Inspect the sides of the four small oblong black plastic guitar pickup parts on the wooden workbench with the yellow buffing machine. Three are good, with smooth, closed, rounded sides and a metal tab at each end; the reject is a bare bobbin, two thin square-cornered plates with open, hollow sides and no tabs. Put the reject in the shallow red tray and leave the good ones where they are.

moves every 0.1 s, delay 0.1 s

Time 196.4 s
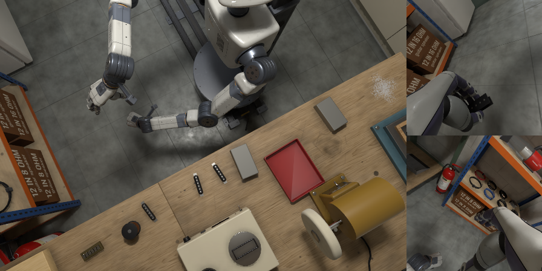C582 R418753318500600500413500451096t515488623i521606624m504606625r487607622l472604602e435724412 L411899333500600500589500454018t515472624i521439626m504439625r487439621l472444610e508824325

R500480500e500480500 L500480500e500479500
R500478500e500479500 L500478500e500479500
R500479500e500479500 L500479500e500479500
R500480500e500479500 L500479500t501491498i500507497m501503499e500479500
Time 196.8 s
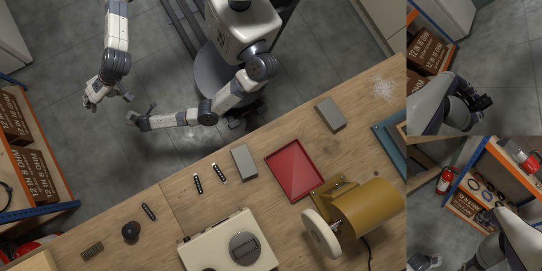C582 R418744318500600500413500451096t515488623i521606624m504606625r487607622l472604602e435715412 L411890333500600500589500454018t515472624i521439626m504439625r487439621l472444610e508815325

R500479500e500479500 L500479500e500479500
R500479500e500479500 L500479500e500479500
R500478500e500479500 L500479500e500479500
R500479500e500479500 L500479500e500479500
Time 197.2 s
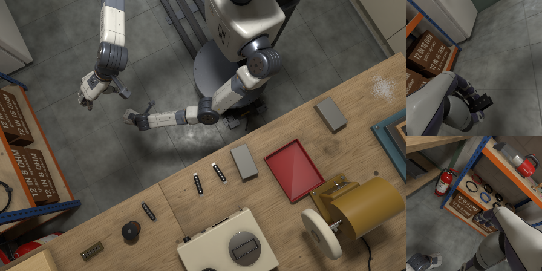C582 R418736318500600500413500451096t515488623i521606624m504606625r487607622l472604602e435706412 L411882333500600500589500454018t515472624i522440625m505439625r487439621l472444610e508807325

R500481500e499480500 L500480500e499479501
R500484500e498480501 L500483500e498478502
R500487500e498483501 L500487500e497480503
R500490500e499488501 L500490500e498486502
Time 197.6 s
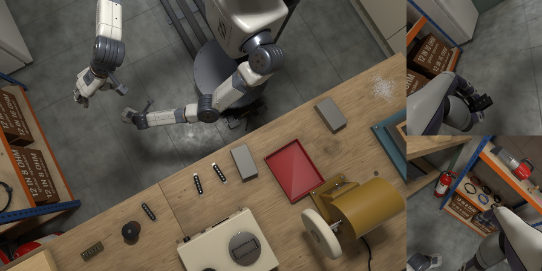C582 R418729318500600500413500451096t515488623i521606624m504606625r487607622l472604602e435698412 L411875332500600500589500454018t515472624i522440625m505439625r487439621l472444610e507798325

R500494500 L500494500e500493500
hold
hold
hold
